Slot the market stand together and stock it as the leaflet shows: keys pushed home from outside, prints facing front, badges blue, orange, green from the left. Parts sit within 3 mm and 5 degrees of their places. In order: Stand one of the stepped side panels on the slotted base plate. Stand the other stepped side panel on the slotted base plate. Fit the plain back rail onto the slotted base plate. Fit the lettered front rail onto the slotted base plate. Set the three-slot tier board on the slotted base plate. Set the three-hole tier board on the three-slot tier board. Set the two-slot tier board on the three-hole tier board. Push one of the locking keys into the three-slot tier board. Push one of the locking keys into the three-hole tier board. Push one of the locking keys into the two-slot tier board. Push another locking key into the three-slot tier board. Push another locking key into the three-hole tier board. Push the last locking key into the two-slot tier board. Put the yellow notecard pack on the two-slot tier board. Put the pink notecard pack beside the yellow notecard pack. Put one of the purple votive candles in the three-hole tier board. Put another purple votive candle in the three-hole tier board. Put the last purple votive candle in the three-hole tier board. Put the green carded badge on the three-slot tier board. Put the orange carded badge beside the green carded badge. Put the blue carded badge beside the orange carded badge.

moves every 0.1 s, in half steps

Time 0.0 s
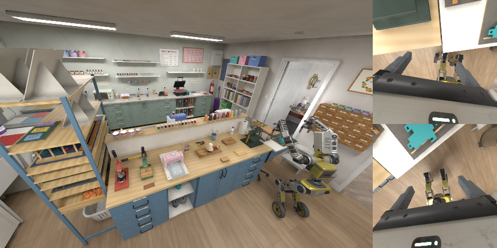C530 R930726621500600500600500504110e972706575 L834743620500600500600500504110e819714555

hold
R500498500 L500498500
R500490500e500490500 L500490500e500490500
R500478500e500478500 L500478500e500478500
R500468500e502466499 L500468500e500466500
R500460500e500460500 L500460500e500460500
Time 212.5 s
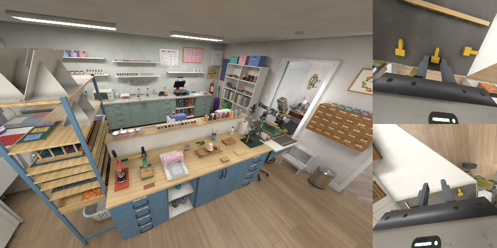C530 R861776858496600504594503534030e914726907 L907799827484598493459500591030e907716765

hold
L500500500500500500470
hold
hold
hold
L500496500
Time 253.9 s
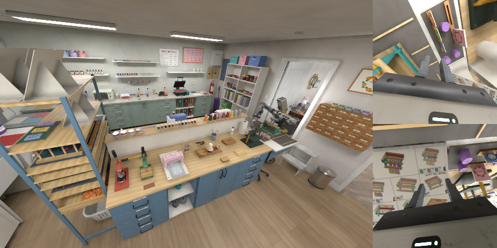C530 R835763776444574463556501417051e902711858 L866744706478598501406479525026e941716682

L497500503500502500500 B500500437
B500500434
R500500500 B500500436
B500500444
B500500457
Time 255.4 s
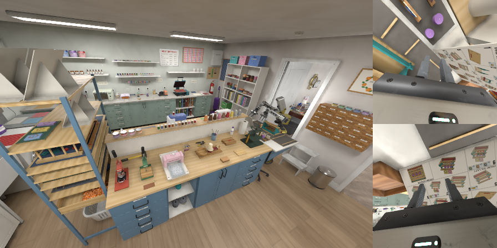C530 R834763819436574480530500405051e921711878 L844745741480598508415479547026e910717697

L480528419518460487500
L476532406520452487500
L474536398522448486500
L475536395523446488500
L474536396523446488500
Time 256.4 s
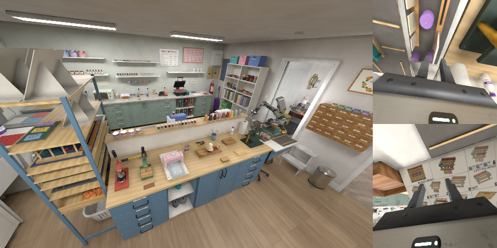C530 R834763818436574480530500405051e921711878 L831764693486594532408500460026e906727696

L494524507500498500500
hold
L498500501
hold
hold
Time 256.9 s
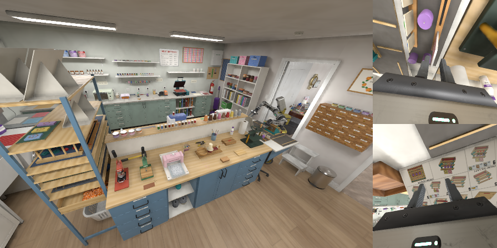C530 R834763818436574480530500405051e921711878 L831767693486594531409500459026e906728696

L498514505
L496528511
L495536513
L497536512
L496532511
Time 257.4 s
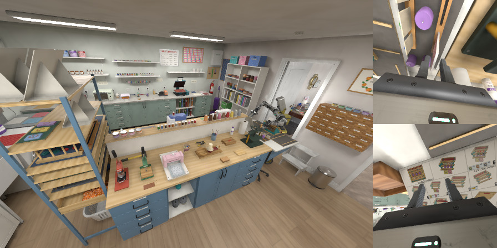C530 R834763818436574480530500405051e921711878 L830774696486594531409500459026e907731695

L497526508
L498516505
L499506503
hold
hold
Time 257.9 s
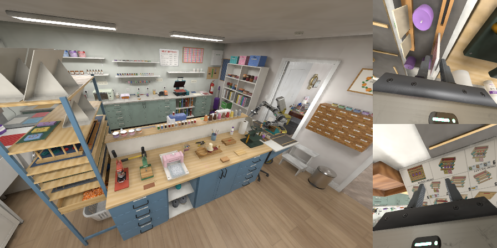C530 R834763818436574480530500405051e921711878 L829778697486594531409500459026e907732694

L500500500500500500474
hold
hold
hold
L500496500
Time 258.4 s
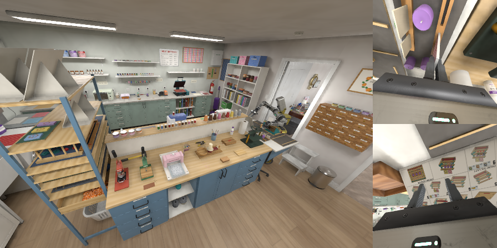C530 R834763818436574480530500405051e921711878 L829778697486594531409500459005e907732694

L500480500
L500462500
L500458500
L500466500
L500482500
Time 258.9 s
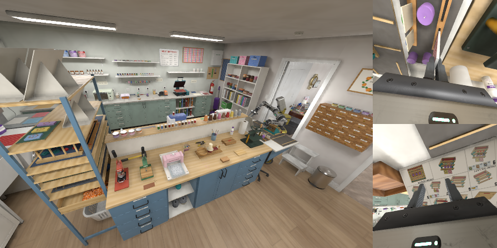C530 R834763818436574480530500405051e921711878 L829770697486594531409500459005e907730696

L498494501
hold
hold
L507486525500504500500
L512470556500510500500
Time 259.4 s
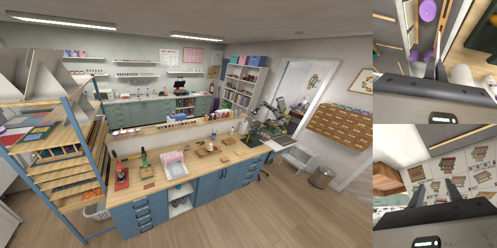C530 R833763818436574480530500405051e921711878 L830767701487594532408500461005e907729695

L517456582500514500500e515480495
L521450598500516500500
L523446606500518500500
L523444606502518499500
L521446602502518499500
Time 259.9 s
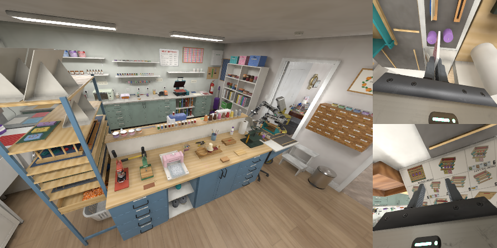C530 R834763818436574480530500405051e921711878 L835755725491594533403499475005e908724696

L520452594502516499500
L515462574500512500500
L511474550500508500500
L504486524e498486510
L501496506502502499500
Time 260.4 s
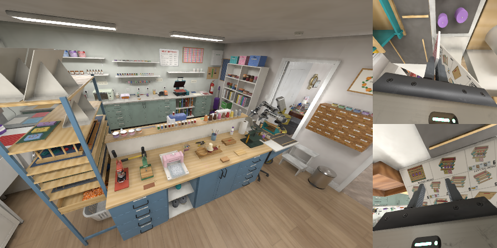C530 R834763818436574480530500405051e921711878 L839746742494594534401500484005e906718701

hold
L500500500
B500500501
B500500508
B500500520
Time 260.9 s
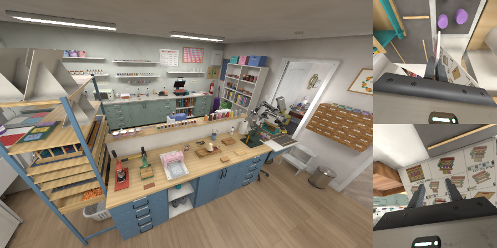C530 R833763816436574479532500405051e921711877 L840746740494594534401500483005e907718700

R501500497 L501500497 B500500535
R500500496 B500500548
L502500495 B500500559
B500500567
B500500571
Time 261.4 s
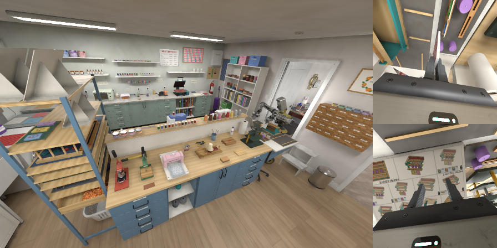C530 R833763784442574466551500414051e907711864 L856746711487594532407500463005e927718688

R501500497 B500500572
B500500571
R500500500 B500500566
B500500558
B500500548
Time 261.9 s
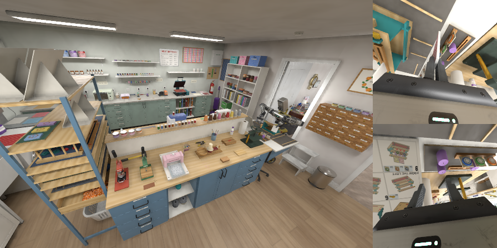C530 R842763748452574453570501429051e894711843 L882746683479594528419500441005e958718678

R499500503 L499500503 B500500535
B500500521
R499500503
R497500503 L496500502
hold
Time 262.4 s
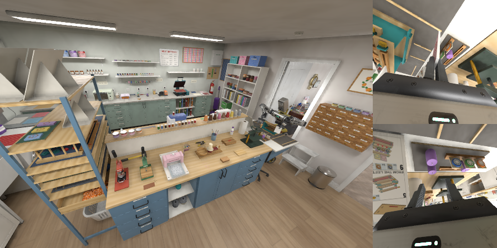C530 R845763742454574450574501433051e891711837 L887746678478594527422500437005e967718676

hold
R502500499
hold
hold
L510492526500504500500
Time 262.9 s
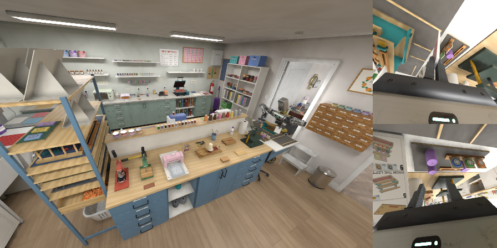C530 R845764741454574450574500433051e891711837 L888746679478594527422500437005e966718676

L521482556500508500500
L530474583500512500500
L537470598502514499500
L538468606502516499500
L539468607500516500500e510480507
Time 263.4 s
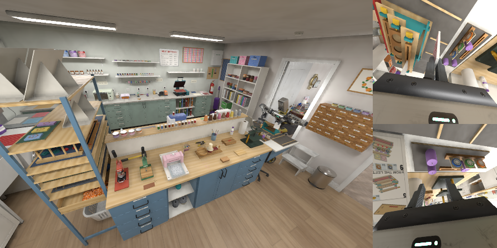C530 R845763741454574450574500433051e891711837 L897738703482594529415500447005e971717676

L539468607500516500500e507474510
L539468607502516499500e499472513
L536472602502514499500
L533480588502512499500
L520504555502508499500
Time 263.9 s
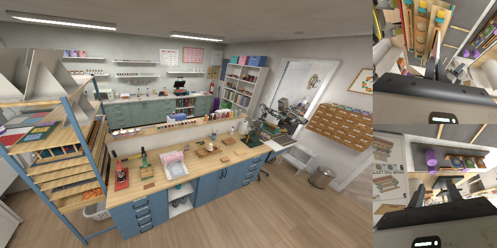C530 R845763742454574450574500433051e891712837 L906732729485594531409500459005e971710679

L508526523502504499500
L500524504
hold
hold
hold
L500502500
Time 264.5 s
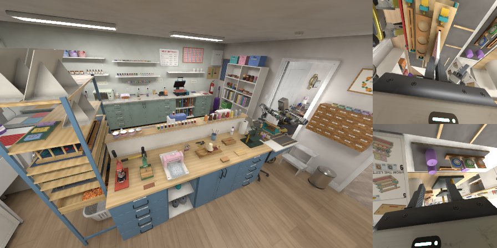C530 R845763741454574450574500433051e891712837 L907736731486594532409500459005e971712678

L498506501
L497508499
L499510498
L500510500
L500508500
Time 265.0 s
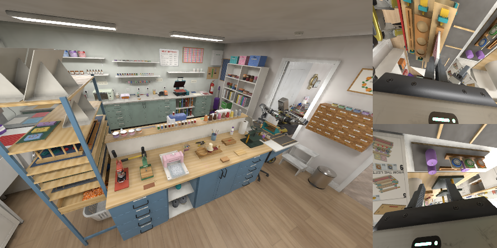C530 R845763741454574450574500433051e891712837 L906738731486594532409500459005e971713678

L500506500
hold
hold
hold
L500504500
L500508500498502501500
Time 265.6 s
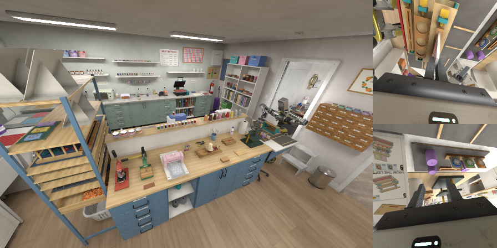C530 R845763742454574450574500433051e891712837 L906739731486594532409500459005e971713678

L500508500
L500504500500500500517
hold
hold
hold
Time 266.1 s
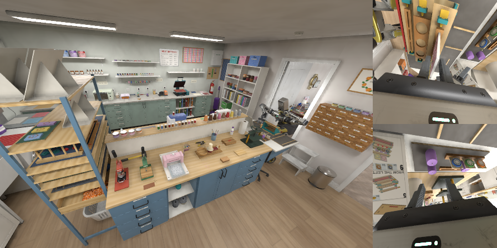C530 R845763741454574450574500433051e891712837 L906740731486594531408500460022e971713677

R500506500 L501496497
R498530501 L505476491
R497560499 L503452483500498500500e506482508
R495582498 L493438475499492498500
R493586494 L474434466499484498529
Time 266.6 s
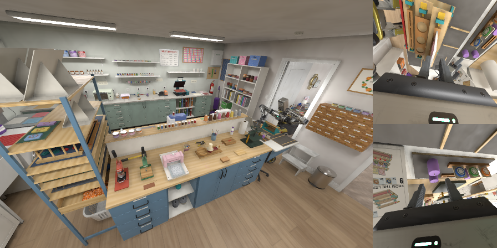C530 R844775741454574450574500433051e889716835 L906731727486594531410500457022e972710679

R488570488 L446444456498472496500
R484548483 L422464447498462495500
R488524488 L413498447497454493500e458476528
L418532449497452493500e464488518
L438568460496454495500e478508501
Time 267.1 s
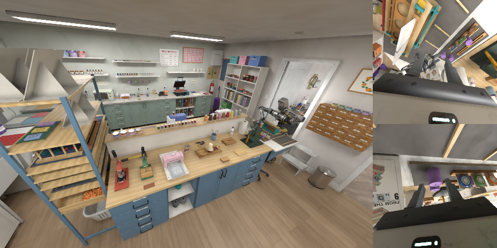C530 R841786738455574450574500433051e888723831 L887726714481595524430504429051e961704686

L456596469496456495500e493522488
R500500500 L468602477498458495500
L474592481498464496500
L480570485497472499500
L484548489499480498500
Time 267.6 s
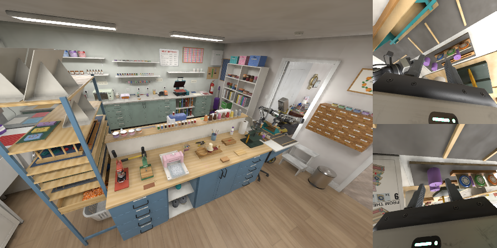C530 R842786738454574450574500433051e888723831 L878750707478597513461504408051e959709683

L493524494499490498500
L497508499
L501500502
hold
R497502499 L500500500
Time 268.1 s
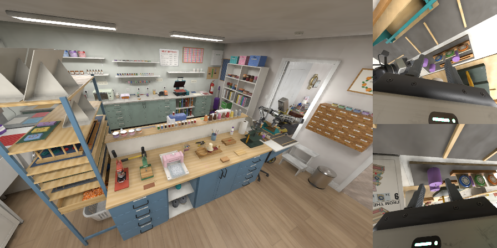C530 R841786739454574450574500433051e888723831 L877753707479597513464504407051e958710683

R492512492
R487522486
R483528481
R483528481500502500500
R486526482
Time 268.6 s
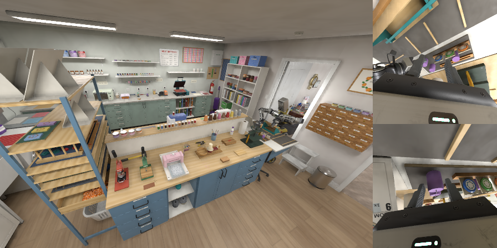C530 R838792735454574451574500432051e888729826 L877753707479597513464504407051e958710683

R487520486500500500500
R492512492
R495506498
hold
hold
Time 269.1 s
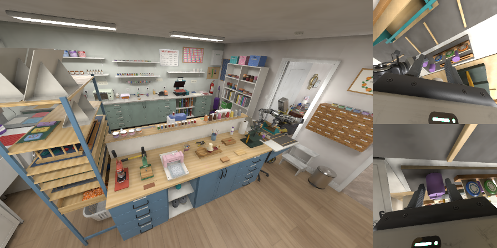C530 R836795733454574451574500432051e888733824 L877753707479597513464504407051e958710683

R500500500500500500460
R500500500500500500460
R500500500500500500460
R500500500500500500490
R500496500500500500490
R500482500500500500490
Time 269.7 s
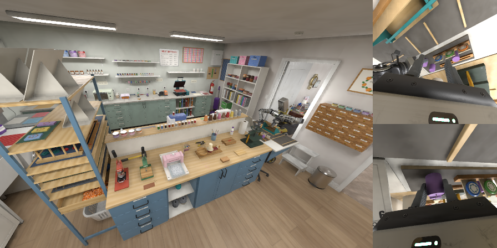C530 R836795733454574451574500432039e888733824 L877753707479597513464504407051e958710683

R500468500
R500464500
R500470500
R500484500
R500494500
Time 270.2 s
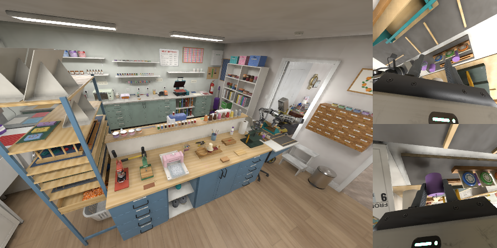C530 R836787733455574451574500432038e888729825 L877753707479597513464504407051e958710683

hold
hold
R510472502
R521442504500498500500
R533416505500496500500
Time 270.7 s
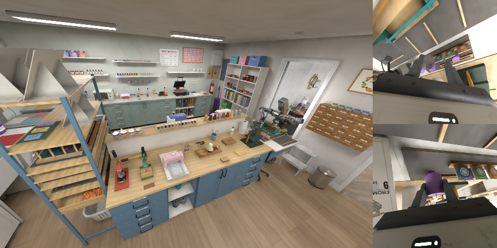C530 R839779733455574450574500433039e889725826 L877753707479597513464504407051e958710683

R538402507500494500500e513438525
R541392508499494498500e518436525
R543390507501494497500
R543390507502494499500
R544392507500494500500
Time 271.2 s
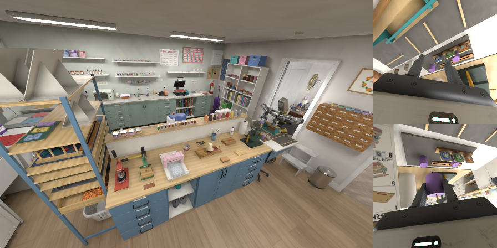C530 R851749736458574448578500437039e893709833 L877753707479597513464504407051e958710683

R548394509500494500500
R557400510500494500500
R574416513500494500500
R591434517500494500500
R603458520499494498500
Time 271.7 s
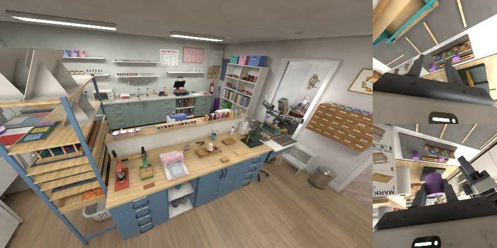C530 R871726739461574445581500442039e900697839 L877753707479597513464504407051e958710683

R610476521501494497500
R615488521502494499500e537458529
R616494521500496500500
R616502521499494498500
R610518521501494497500
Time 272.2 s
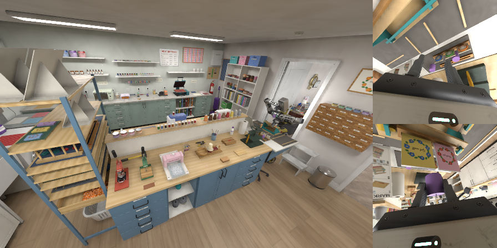C530 R902724745464574443584500446039e910686847 L877753707479597513464504407051e958710683

R589550518502494499500
R566582510500492500500
R537604503499492498500
R514614502501494497500e495506478
R504610500502494499500
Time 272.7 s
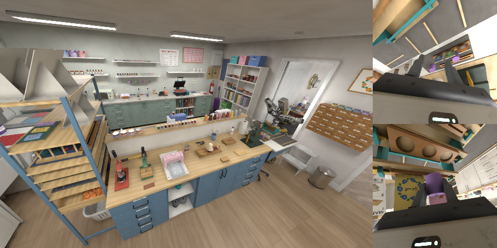C530 R914750747468575442587500451038e912685845 L877753707479597513464504407051e958710683

R502596499500496500500
R500574500
R501550502500498500500
R501526502
hold
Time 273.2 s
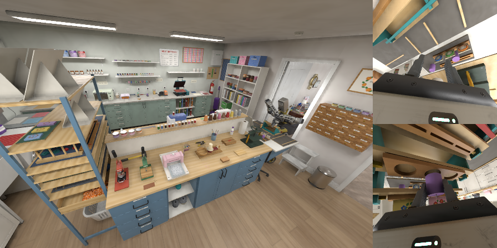C530 R914764747469575441588500453038e910688839 L877753707479597513464504407051e958710683

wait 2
R500502500
R499506498499500503500
R500510500
R500510500
R500510500
